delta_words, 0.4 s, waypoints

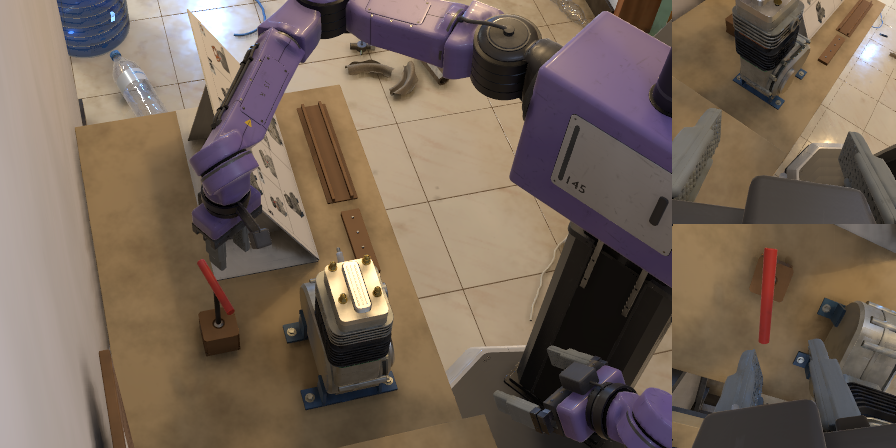R -101 1320 924, 0 100 1, 68 -1 73, 38. L 313 1227 664, -53 59 61, 75 0 66, 94. Base. Camera 1592, 4 80 60, 100 -5 0

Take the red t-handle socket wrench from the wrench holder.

R left 27 down 69 away 5 cw 15 L right 0 tipaway 0 B500500500
